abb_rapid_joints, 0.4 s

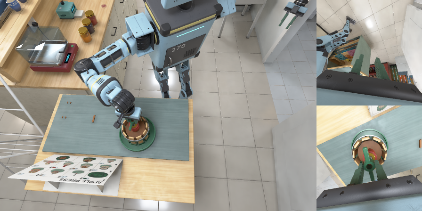R joints 95 81 -68 107 92 -102 -116, 388 -474 225, 1 -1 -100, -62 -78 0, 31. L joints 60 118 -61 85 139 -85 -101, 234 640 248, 20 -44 -88, 92 38 2, 34. Torso joints 493. Base. Camera 766 -473 1051, -43 16 -89, 44 90 -4
T_ROB_R: MoveAbsJ [94.6,81.3,-68.2,107.3,92.1,-102.5,-115.7], vmax, fine, tool0;
T_ROB_R: g_MoveTo 31.4;
T_ROB_L: MoveAbsJ [59.8,117.9,-60.8,85.2,138.9,-84.6,-100.6], vmax, fine, tool0;
T_ROB_L: g_MoveTo 33.8;
Set_torso [493.0];
Set_base [0.0,0.0,0.0];

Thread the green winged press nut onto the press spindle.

T_ROB_R: MoveAbsJ [94.0,81.5,-68.4,106.8,91.6,-101.7,-116.5], vmax, fine, tool0;
T_ROB_R: g_MoveTo 0.0;
Set_base [0.2,0.0,0.0];
